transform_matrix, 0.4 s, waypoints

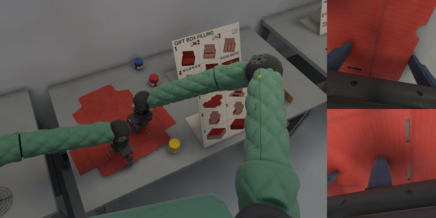R 728 -160 15, -5 20 -98, 27 -94 -21, 0. L 623 -64 19, 2 1 -100, -97 -24 -2, 110. Base. Camera 66 -16 1076, 56 -23 -80, -34 -94 4
right matrix: 0.962 0.269 -0.054 0.728 0.274 -0.940 0.203 -0.160 0.004 -0.210 -0.978 0.015; gripper: 0.000
left matrix: 0.244 -0.970 0.020 0.623 -0.970 -0.244 0.005 -0.064 0.000 -0.020 -1.000 0.019; gripper: 0.110
base: 0.000 0.000 0.000

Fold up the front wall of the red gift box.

right matrix: 0.960 0.271 -0.064 0.724 0.278 -0.940 0.196 -0.161 -0.007 -0.206 -0.979 -0.006
left matrix: 0.251 -0.967 0.033 0.628 -0.968 -0.251 0.006 -0.063 0.003 -0.033 -0.999 0.022
